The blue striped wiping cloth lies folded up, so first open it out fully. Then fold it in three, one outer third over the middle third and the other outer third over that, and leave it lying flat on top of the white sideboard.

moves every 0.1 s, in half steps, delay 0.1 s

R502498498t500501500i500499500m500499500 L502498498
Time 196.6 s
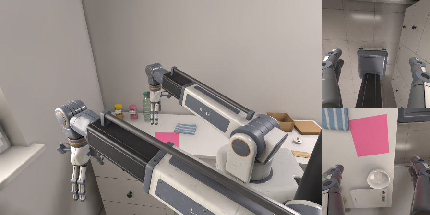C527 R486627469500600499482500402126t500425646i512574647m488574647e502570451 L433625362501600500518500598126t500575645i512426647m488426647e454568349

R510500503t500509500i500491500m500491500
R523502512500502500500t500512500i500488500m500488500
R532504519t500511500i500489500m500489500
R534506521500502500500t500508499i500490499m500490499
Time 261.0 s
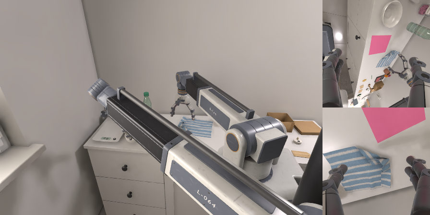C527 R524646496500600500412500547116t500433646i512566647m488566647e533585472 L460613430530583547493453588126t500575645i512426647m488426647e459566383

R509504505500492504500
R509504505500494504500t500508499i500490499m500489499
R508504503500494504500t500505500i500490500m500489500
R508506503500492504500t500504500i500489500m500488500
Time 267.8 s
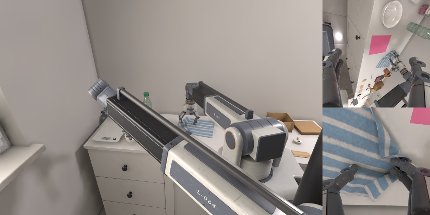C527 R533668509492600500400492497064t500455645i512536647m488536647e544603485 L460613430530583547493453588126t500575645i512426647m488426647e459566383

R496502498t500496500
R496502498t500498500
Ri500499499m500498499
R498502498t500509500i500492499m500492499
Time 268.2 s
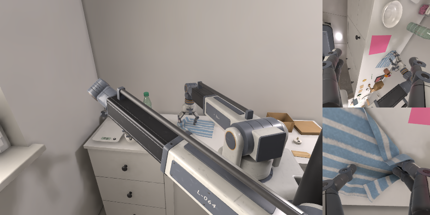C527 R533668509493600500400493497071t500452645i512540647m488541647e543604485 L460613430530583547493453588126t500575645i512426647m488426647e459566383

Rt500519499i500485498m500486498
Rt500526497i500482497m500482497
Rt500518497i500487498m500487498
Rt500510499i500491500m500491500
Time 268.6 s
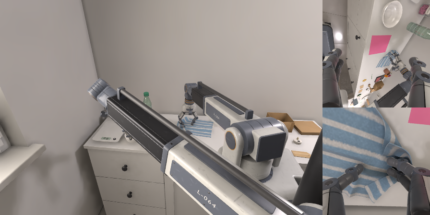C527 R532668509493600500400493497037t500471644i512525644m488526645e543604485 L460613430530583547493453588126t500575645i512426647m488426647e459566383

R502498498500500500500t500491503i500509503m500509503
R500496498t500482503i500517502m500516502
R496496496t500477503i500517502m500516502
R496500496t500484502i500508500m500507500
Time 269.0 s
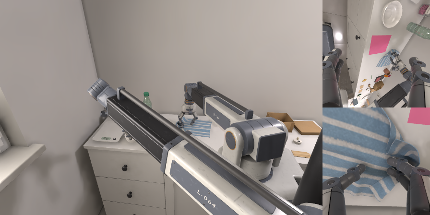C527 R532668509493600500400493497048t500467645i512532646m488532647e542604485 L460613430530583547493453588126t500575645i512426647m488426647e459566383

R496502498500500500500t500486501i500504500m500504500
R496502498t500485500i500507500m500508500
R494502499500500500500i500506500m500506500
R494502499t500485498i500510500m500511500
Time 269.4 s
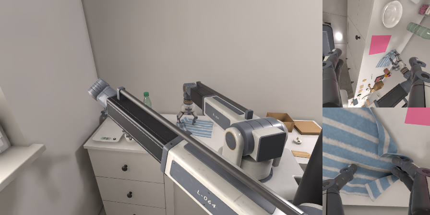C527 R531668509494600500400494497076t500449646i512541647m488541647e540603485 L460613430530583547493453588126t500575645i512426647m488426647e459566383

R496502498i500505500m500504500
R496500498500500500500t500488498i500511500m500510500
R496500496t500494500i500503500m500503500
R494498497t500493500i500509500m500509500
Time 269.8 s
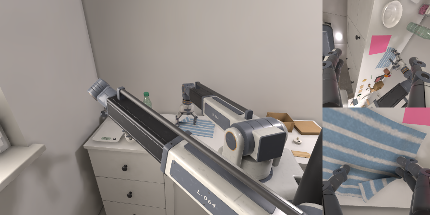C527 R530668509495600500400495497094t500438644i512549647m488548647e539604485 L460613430530583547493453588126t500575645i512426647m488426647e459566383

R494498499t500499500i500502499m500502499
R494498499t500497500i500508500m500508500
R496498498t500502500i500502500m500502500
R496498496t500499500i500508500m500508500
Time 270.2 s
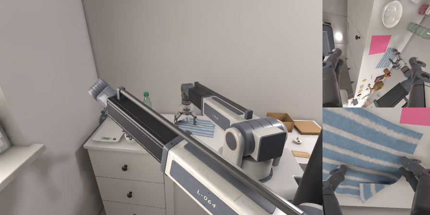C527 R528668509495600500400495497106t500433644i512556647m488555647e538604485 L460613430530583547493453588126t500575645i512426647m488426647e459566383

R494498497500500500500t500503501i500502500m500502500
R494498499t500498501i500507500m500508500
R494498499t500500501i500501500m500502500
R496498498t500497501i500507500m500507500
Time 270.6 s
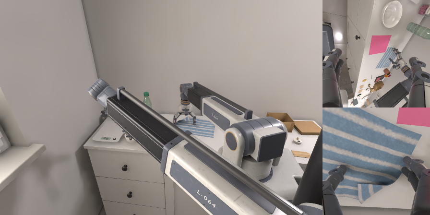C527 R527668508495600500400495497113t500431644i512561647m488561647e537604485 L460613430530583547493453588126t500575645i512426647m488426647e459566383

R496498498502500500500i500502500m500502500
R494498499t500496500i500507500m500507500
R494498499t500499500i500502499m500502499
R496498498t500497500i500507499m500506499
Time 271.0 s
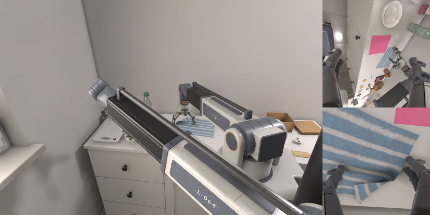C527 R526668509496600500400496497122t500427644i512566647m488567647e535604484 L460613430530583547493453588126t500575645i512426647m488426647e459566383

R496498496t500500501i500505500
R496498496t500501502
R498498498t500503502m500502500
Rt500504502
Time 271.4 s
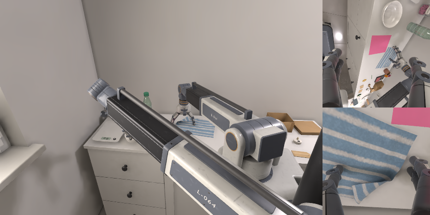C527 R525668508496600500400496497126t500426645i512572647m488571646e535604484 L460613430530583547493453588126t500575645i512426647m488426647e459566383

Rt500505502
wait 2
R500480498
R499458494
R504440483500500500500t500501500
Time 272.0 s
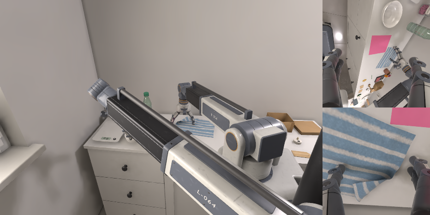C527 R525666508496600500400496497125t500429647i512571647m488571646e534603484 L460613430530583547493453588126t500575645i512426647m488426647e459566383

R507434471500500498500t500499499
R509432455500500496500t500498499
R510436443500500496500
R511446447500500496500
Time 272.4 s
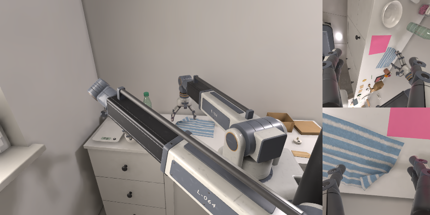C527 R526652501498600500400498497125t500429646i512571647m488571646e535592479 L460613430530583547493453588126t500575645i512426647m488426647e459566383

R510460459500500496500
R506476477
hold
hold
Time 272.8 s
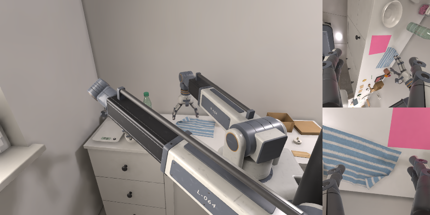C527 R528646494500600500400500497126t500428646i512571647m488571646e536585470 L460613430530583547493453588126t500575645i512426647m488426647e459566383

hold
hold
hold
R500500500502508500500t500508500i500492500m500491500
R500502502502516500500t500512500i500488500m500487500
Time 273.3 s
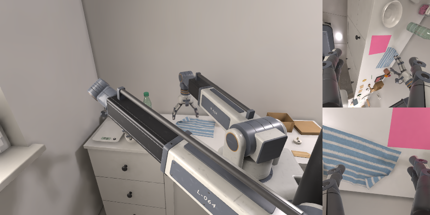C527 R528646495500600500400500497126t500428646i512571647m488571646e536585471 L460613430530583547493453588126t500575645i512426647m488426647e459566383

R500504504502518502500i500489500m500488500
R500504504502518502500t500508499i500490499m500488500
R500504504504518502500t500505499i500489499m500488500
R500504504504518502500t500505500i500489500m500488500
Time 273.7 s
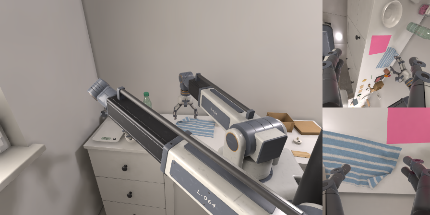C527 R527647496499600502400499509101t500440646i512559647m488557647e536586471 L460613430530583547493453588126t500575645i512426647m488426647e459566383

R500504504502518502500t500506500i500488500m500488500
R500504504502520502500t500507500i500487500m500488500
R500504504502520502500t500508500i500488500m500488500
R500504502504518502500t500509500i500488500m500488500
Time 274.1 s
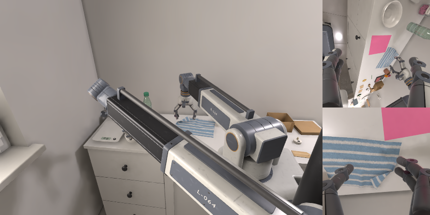C527 R527648497499600504403498523080t500447646i512545646m488543647e536588471 L460613430530583547493453588126t500575645i512426647m488426647e459566383

R500504502504518502500t500509500i500488500m500488500
R500504502502518502500t500509500i500488500m500488500
R500504504502518502500t500509500i500488500m500488500
R501504506502518502500t500511500i500488500m500488500
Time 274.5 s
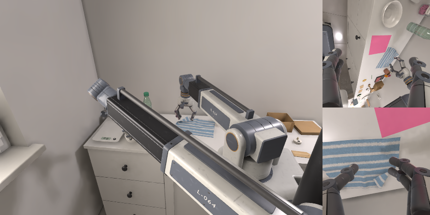C527 R527650498499600506407497536056t500457646i512531647m488529647e536589471 L460613430530583547493453588126t500575645i512426647m488426647e459566383

R502504504504518502500t500512500i500488500m500488500
R502504504504518502500t500512500i500488500m500488500
R500504502502518502500t500512500i500493500m500494500
R500504504502518502500t500513500i500495500m500495500
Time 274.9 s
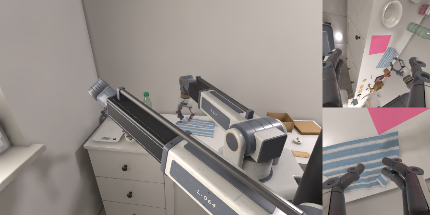C527 R527652500498600508412495548029t500470646i512518647m488516647e536590470 L460613430530583547493453588126t500575645i512426647m488426647e459566383

R500504504502518502500t500513500i500496500
R500502504502518502500t500503499i500497499m500497499
R500502504502518504500t500511495i500489496m500490496
R500504504504518504500t500503499i500498499m500498499
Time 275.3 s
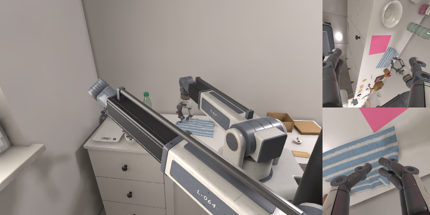C527 R527653501498600510420493559011t500484646i512512647m488511647e536592471 L460613430530583547493453588126t500575645i512426647m488426647e459566383

R500504504504518502500t500513496i500492497m500492497
R500504502502518502500t500519491i500488494m500487494
R500504504502518504500t500498502i500504502m500505502
R500504504502518504500t500493504m500508503
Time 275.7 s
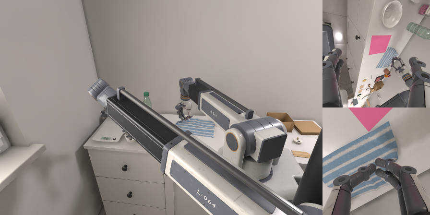C527 R527655502498599512429490569000t500494641i512504643m488503644e536593471 L460613430530583547493453588126t500575645i512426647m488426647e459566383

R500504504502518504500
R500504502502518504500
R502504504502518504500t500499501
R502504504502518502500
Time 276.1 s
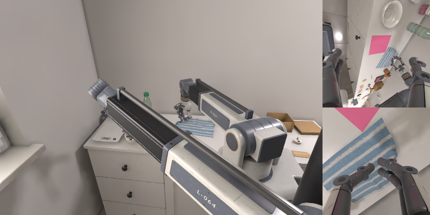C527 R527656503497599514439487578005t500488645i512510646m488510646e536594471 L460613430530583547493453588126t500575645i512426647m488426647e459566383

R500504504502518502500
R498502502502518504500
R500502504502518504500
R500504504504518504500
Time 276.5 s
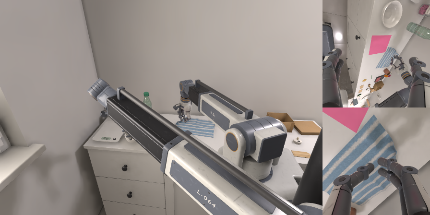C527 R527658505497599516452485586006t500488646i512511646m488511646e536596471 L460613430530583547493453588126t500575645i512426647m488426647e459566383

R500504504504518504500
R500504502502518504500
R500504504502518504500
R500504504503518506500
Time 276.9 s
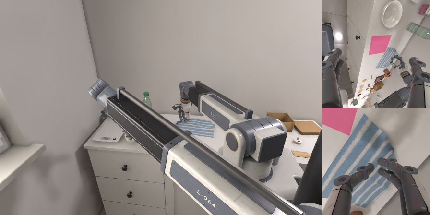C527 R527659506497598518462482591006t500488646i512511646m488511646e536597471 L460613430530583547493453588126t500575645i512426647m488426647e459566383

R500504504503518506500
R500504504502518504500
R500504504502516504500
R500502502502516504500
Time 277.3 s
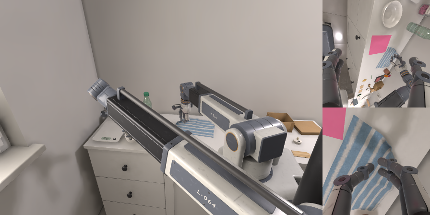C527 R527661507497598520476479595006t500488646i512511646m488511646e537599471 L460613430530583547493453588126t500575645i512426647m488426647e459566383

R502500500
R502498500500504502500
hold
R500496498
